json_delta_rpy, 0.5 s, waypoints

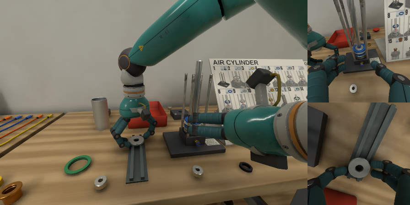R 524 -9 13, 0 0 -100, -40 92 0, 49, tips 0 -33 130, 12 32 132, -12 32 132. L 415 -175 106, 88 2 -47, -9 -98 -20, 57, tips 0 37 145, 12 -37 147, -12 -37 147. Base. Head -9 17. Camera 201 -14 239, 94 -14 -30, -15 -99 0

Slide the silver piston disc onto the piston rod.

{"right": {"position": {"x": 0.0, "y": 0.2, "z": 8.7}, "rotation": {"roll": 0.1, "pitch": 0.1, "yaw": 0.0}, "grip": 0.40, "thumb": {"thumb_x": 0.0, "thumb_y": -0.6, "thumb_z": 0.3}, "index": {"index_x": 0.0, "index_y": 0.7, "index_z": -0.2}, "middle": {"middle_x": 0.0, "middle_y": 1.0, "middle_z": 0.3}}, "left": {"position": {"x": 0.6, "y": -0.2, "z": 0.8}, "grip": 0.48, "thumb": {"thumb_x": 0.0, "thumb_y": 2.5, "thumb_z": 0.0}, "index": {"index_x": 0.0, "index_y": -1.0, "index_z": -0.5}, "middle": {"middle_x": 0.0, "middle_y": -0.6, "middle_z": 0.2}}, "base": {"forward": 0.0, "left": 0.2, "turn_left": 0.0}, "head": {"pan": -0.1, "tilt": 0.0}}
